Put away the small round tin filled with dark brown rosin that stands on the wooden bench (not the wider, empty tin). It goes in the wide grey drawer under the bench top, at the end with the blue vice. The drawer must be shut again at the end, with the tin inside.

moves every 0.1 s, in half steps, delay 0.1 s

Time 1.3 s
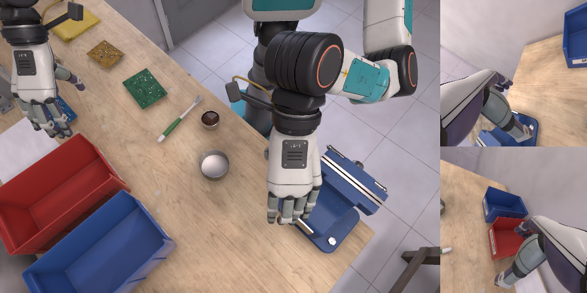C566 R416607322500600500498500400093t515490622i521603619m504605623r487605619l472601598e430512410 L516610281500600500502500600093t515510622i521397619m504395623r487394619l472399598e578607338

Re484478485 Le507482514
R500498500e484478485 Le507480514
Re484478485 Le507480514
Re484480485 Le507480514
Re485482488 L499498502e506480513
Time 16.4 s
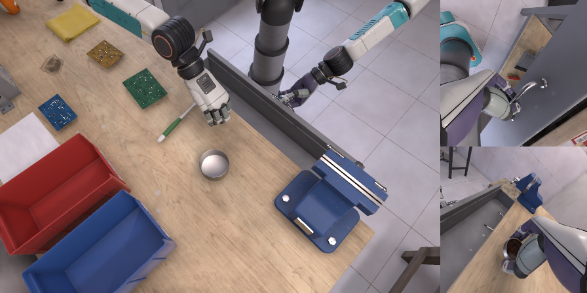C566 R490647344500600500569500428043t515516622i521574623m504575624r488568620l473569607e406584408 L541684373409492460506400506000t515460622i520449618m503445617r488448613l480459599e641618433

R568498534
R577500535
R581502539t502526493i499484497m501488496e545568475
R580514538t503529492i499483497m501487496 Le500500504
R573530533t503532490i499481496m500486496r500499500
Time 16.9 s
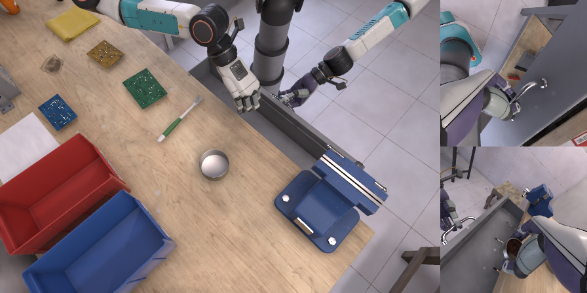C566 R510648354500600500569500428043t515516622i521573623m504575623r488568620l473569607e415600404 L541684373409492460506400506000t515460622i520449618m503445617r488448613l480459599e641618433

R554554528t502529492i499483497m500488496
R532574517t501523495i499487498m501489497
R514580508t501525494i499486498r500497499
R503578503t502528493i499484497m501488497
R499572502t502532491i499482496m501487496
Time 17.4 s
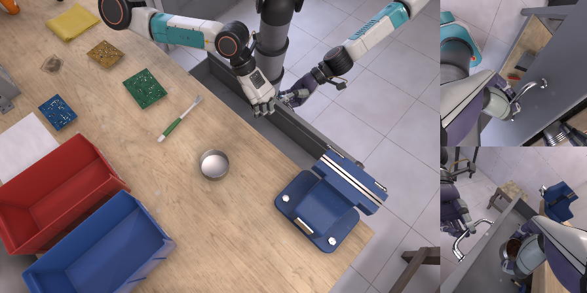C566 R520666358499600500569500428043t515516622i521573623m504575623r488567620l473569607e426614406 L541684373409492460506400506000t515460622i520449618m503445617r488448613l480459599e641618433

R499566502t502533490
R499558502
R499552502r500497499
R500546500
R500538500t502530492i499484497m501488497r500498500
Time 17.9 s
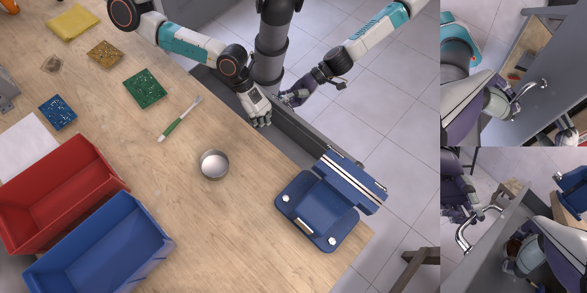C566 R520683358499600500569500428042t516516622i521572623m504574623r487566619l473569607e429618410 L541684373409492460506400506000t515460622i520449618m503445617r488448613l480459599e641618433

R499530502t501527493i499486497m501489497
R499524502t501524494i500488498m500490497r500499500
R499518502r500501500
R502512501
hold
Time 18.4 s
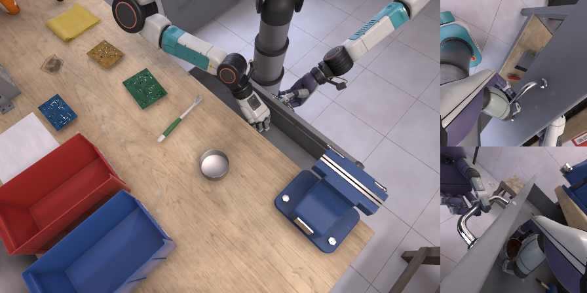C566 R520690358500600500569500428043t515516622i522573623m503575623r487567620l473569607e432621411 L541684373409492460506400506000t515460622i520449618m503445617r488448613l480459599e641618433

Rr501497499
R499500502
Rm501489497
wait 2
Rt500512498i499493499m501495499r500499500 Lt499500500i500504498m501504498r500501500
Rt500501500i499500500m499500500r499500500 Lt501500500i500499500m500499500r500499500
Rt500499500i500501500m500501500r500501500l500501500 Lt500501500
L499496502l500499500
Ri500501500m500501500r501501500l500502500 Lt500501500i500501500m500500499r500499500l499498501
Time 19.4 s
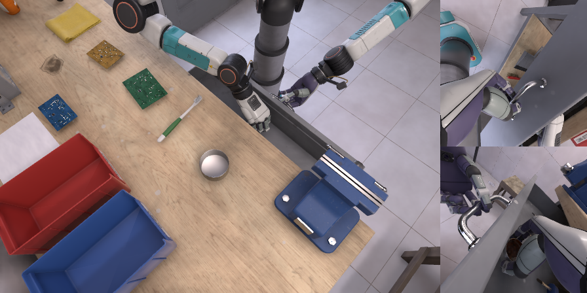C566 R520691359500600500569500428046t516514622i522575623m504576623r488568619l473570607e432621411 L541684373409492460506400506003t516462622i520446619m503442618r487446614l480459599e641618433

Rt500499500i500501500m500501500r500502500l500502500 Lt500502500i500499500m500499500r500498501l499497502
Rt500495500i500505500m500505500r500506500l500506500 Lt500508500i500489503m500492502r500490503l497488506
Rt500493500i500510500m500507500r500513500l500511499 Lt500514500i500478504m500484504r500487504l496482507
Rt500493500i500511500m500509500r500515500l500514497 Lt499513500i500478503m501484504r500480504l495477506
Ri499509500m500508500r500515500 Li501488501m501492502r500487503l498485503
Rl499508498 Lm501499501r500495502l498488500
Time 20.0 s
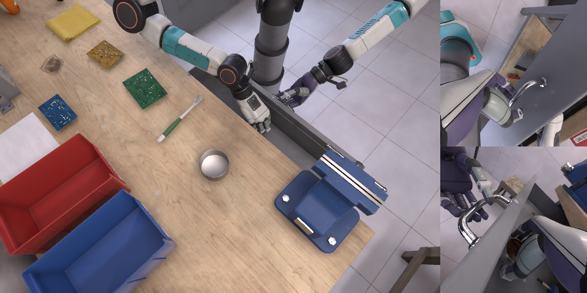C566 R520691359499600500569500428064t515506622i522586623m503585623r488583620l473584606e432621411 L541683373409491460507400506036t515475622i520424623m503426622r487428618l474436608e641618434

L500500500i500501500r500501501l499493500
R500492500 Li500502500m500502500r500503500l499495500
R500478500 Li500502500m500502500
R500458500l500501500 Li500502500
R500442500 Li500503500l500499500
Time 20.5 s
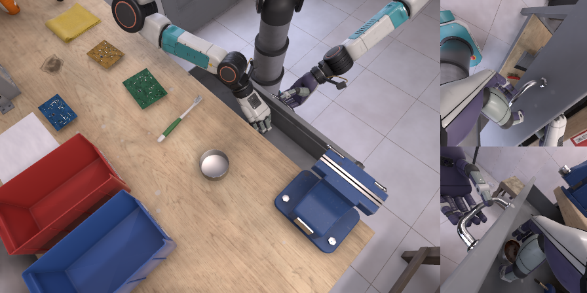C566 R520688359500600500569500428068t516505622i521589623m503589623r488589620l472589604e431620411 L541683373409491460507400506037t515478622i521424623m504428623r487427619l473426608e641618434

R498426499e480476481 Li500503500
R500412500
R500404500 L495500496
R500400500 L485500488i500501500
R495402496 L475498477e475522503
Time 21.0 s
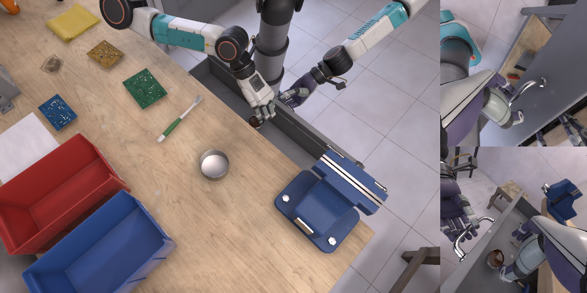C566 R520664358500600499569500428069t515505622i521589623m503589623r488590620l472590604e427615407 L540683372409491460507400506035t515478622i521427623m504428623r487428619l473426608e641619434

R487406490 L468500468e466528499
R471420480 L455498456e452536496
R455444467 L439496441e438544488
R448466462 L432496434i501497500e432546477
R454480464 L430496433e428544469
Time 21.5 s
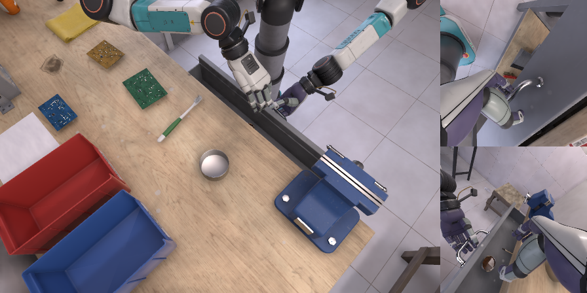C566 R513644353499600500569500428069t516505622i521589623m503589623r488590620l472590604e420605400 L529684361409492460506400506034t515478622i520430623m504428623r487428619l473426608e630627433

R464486473 L434496437e432538466
R473490481 L441496442i501497501e437530464
R483496489 L446496446e443524464
R493498495 L451498450e449520467
L457498457e454514469
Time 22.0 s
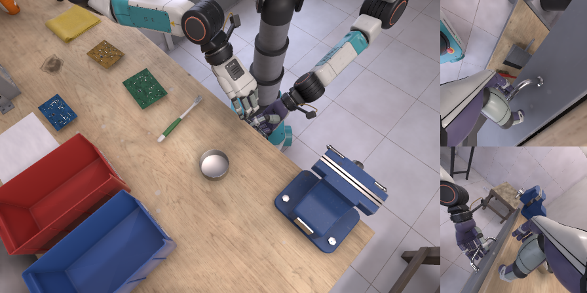C566 R505641347500600500569500428069t516505622i521589623m503589623r488590620l472590604e414596401 L513683346409492460507400506034t515478622i521428623m504428623r487428619l473426608e613636423

L463498464e462510472
L469498469i502497500e467508476
L476498473e473506481
L480498479e479504483
L485498483e484502487
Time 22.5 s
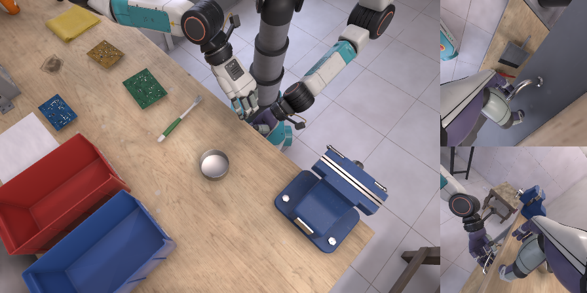C566 R505641347500600500569500428069t516505622i521589623m503589623r488590620l472590604e414596401 L504683337409492460506400506035t515478622i522427623m504428623r487428619l473426608e602639416

L491498490e490500492
Li499500500e497500497
Li499502500
hold
hold
L509500510t500502500i499498500m500497500r500497500l500497500
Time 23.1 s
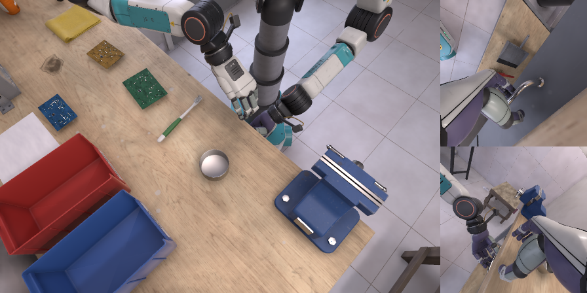C566 R505641347500600500569500428069t516505622i521589623m503589623r488590620l472590604e414596401 L503683336409491460507400506035t515478622i522428623m504428623r487428619l473426608e601639414

L522500521t500506500i499494500m500493500r500494500l500494499
L534500533t500509500i500491500m500491500r500491500l500491498
L544498541t500510500i500490500m500490500r500490500l500491498
L553498551t500511500i500489500m500489500r500489500l500491498
L557500557t500509500i500492499m500491500r500491500l500492498e564478540
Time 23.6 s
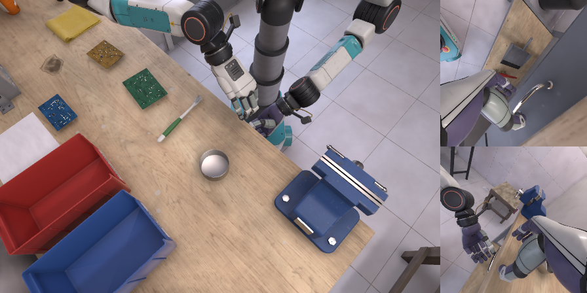C566 R505641347500600500569500428069t516505622i521589623m503589623r488590620l472590604e414596401 L512683344409492460506400506056t515488622i521417623m504417623r487417619l473415606e608638421

L553500551e560476533
L545500544e551476524
L532498532e536482517
L522498521e523488511
L511500511e511494504
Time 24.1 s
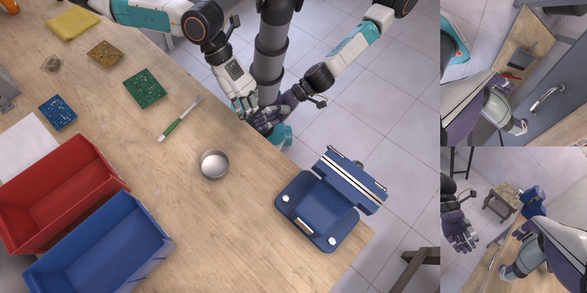C566 R505641347500600500569500428069t516505622i521589623m503589623r488590620l472590604e414596401 L524683356409492460506400506070t514495622i521411623m504410623r487410619l472409604e622632430

Le504498500
hold
hold
hold
hold
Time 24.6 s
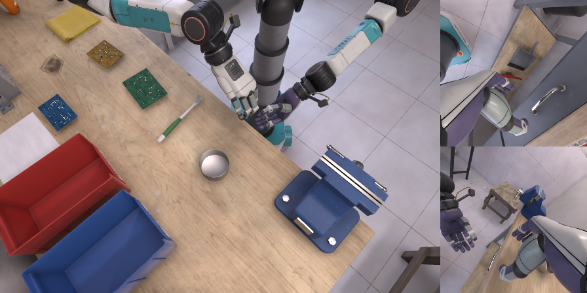C566 R505641347500600500569500428069t516505622i521589623m503589623r488590620l472590604e414596401 L524683357409492460507400506070t514495622i521411623m504410623r487410619l472409604e624631430

hold
hold
hold
hold
hold
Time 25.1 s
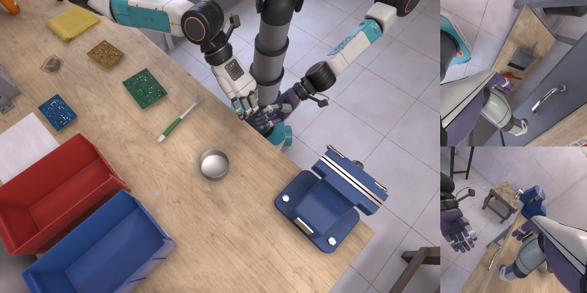C566 R505641347500600500569500428069t516505622i521589623m503589623r488590620l472590604e414596401 L524683357409492460507400506070t514495622i521411623m504410623r487410619l472409604e624631430

done
